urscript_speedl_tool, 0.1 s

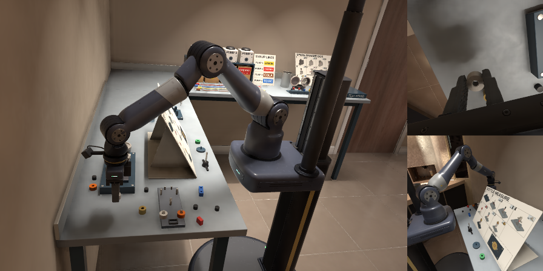R -210 595 766, 0 100 0, -20 0 98, 25. Base. Camera 676, 5 43 90, 99 -11 0

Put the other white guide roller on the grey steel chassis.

speedl(in_tool([-0.178, 0.074, 0.000, 0.00, 0.00, 0.00]), a=5)
rq_move(220)
set_base([0.000, 0.000, 0.00])
